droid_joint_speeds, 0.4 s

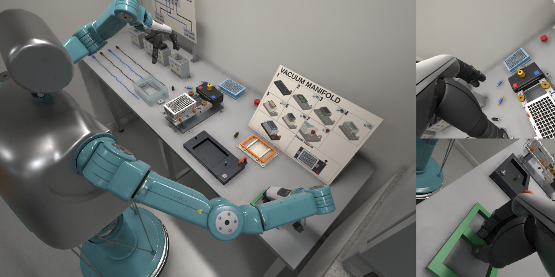R joints 40 59 -7 45 86 -105 -113, 400 -569 814, 0 0 -100, 13 99 0, 11, tips 15 35 124, 21 61 124, 4 61 125. L joints 103 8 -56 93 54 -115 66, 525 16 1147, 0 0 -100, -100 0 0, 96, tips 15 12 123, 21 -106 124, 4 -106 125. Torso joints 255. Base. Camera -25 -624 1636, 50 40 -77, 62 -79 -1

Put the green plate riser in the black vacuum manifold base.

[-0.33, 0.25, 0.11, 0.81, 0.46, 0.03, 0.66, 1.00, 0.000, 0.000, 0.000, 0.000, 0.000, 0.000, 0.000, 0.000, 0.000, 0.01, 0.00, 0.00, 0.00, 0.00, 0.00, 0.00, 0.00, 0.000, 0.000, 0.000, 0.000, 0.000, 0.000, 0.000, 0.000, 0.000, -0.002, 0.000, 0.000, 0.000]
